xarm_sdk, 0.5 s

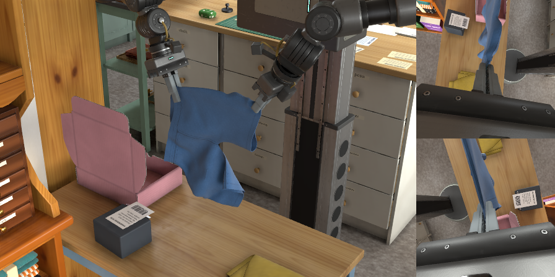R 485 -101 383, 2 42 -91, 100 -6 0, 3. L 499 176 445, -3 -55 -83, -100 6 0, 3. Base. Camera 1644 979 1109, -67 -57 -47, -64 77 0
right.set_servo_cartesian([484.8, -100.6, 383.0, -179.8, -24.8, 86.7])
right.set_gripper_position(26)
left.set_servo_cartesian([498.8, 175.9, 444.8, 179.9, -33.6, -93.4])
left.set_gripper_position(22)
base.move(0.0, 0.0, 0.0)

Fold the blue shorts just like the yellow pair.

right.set_servo_cartesian([504.5, -82.7, 378.9, -179.9, -24.9, 83.5])
right.set_gripper_position(0)
left.set_servo_cartesian([535.6, 192.2, 440.0, 180.0, -33.0, -96.3])
left.set_gripper_position(0)
base.move(0.1, 0.0, 0.0)
